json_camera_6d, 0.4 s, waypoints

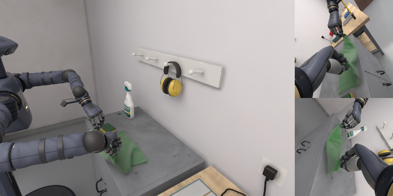R -153 237 747, 31 75 59, -25 -53 81, 2, tips 13 36 126, 21 53 126, 4 54 126, -12 47 122, -27 49 109. L -277 161 920, 23 91 34, -64 -12 76, 0, tips 15 -35 125, 22 -52 126, 3 -49 126, -13 -47 122, -28 -49 109. Camera 645, 0 -92 -39
{"right": {"position": [-0.153, 0.237, 0.747], "rotation": [-0.915, 0.402, -0.023, -0.253, -0.529, 0.810], "gripper": 0.002, "thumb": [0.013, 0.036, 0.126], "index": [0.021, 0.053, 0.126], "middle": [0.004, 0.054, 0.126], "ring": [-0.012, 0.047, 0.122], "little": [-0.027, 0.049, 0.109]}, "left": {"position": [-0.277, 0.161, 0.920], "rotation": [-0.734, 0.396, -0.552, -0.638, -0.122, 0.760], "gripper": 0.000, "thumb": [0.015, -0.035, 0.125], "index": [0.022, -0.052, 0.126], "middle": [0.003, -0.049, 0.126], "ring": [-0.013, -0.047, 0.122], "little": [-0.028, -0.049, 0.109]}}

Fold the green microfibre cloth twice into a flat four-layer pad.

{"right": {"position": [-0.144, 0.209, 0.746], "rotation": [-0.915, 0.402, -0.023, -0.253, -0.529, 0.810], "gripper": 0.000, "thumb": [0.016, 0.047, 0.123], "index": [0.020, 0.045, 0.123], "middle": [0.004, 0.049, 0.124], "ring": [-0.012, 0.047, 0.122], "little": [-0.027, 0.050, 0.109]}, "left": {"position": [-0.266, 0.135, 0.921], "rotation": [-0.734, 0.396, -0.552, -0.638, -0.122, 0.760], "gripper": 0.000, "thumb": [0.016, -0.045, 0.122], "index": [0.021, -0.047, 0.124], "middle": [0.004, -0.045, 0.124], "ring": [-0.013, -0.047, 0.122], "little": [-0.028, -0.050, 0.109]}}
